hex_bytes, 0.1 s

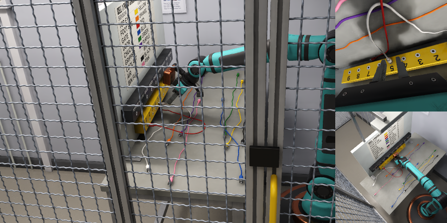R -61 811 1655, -61 76 22, -35 -1 -94, 27. Camera 901, -4 47 88, 100 9 0

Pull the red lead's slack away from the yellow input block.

80A8077FD80C80580CC13
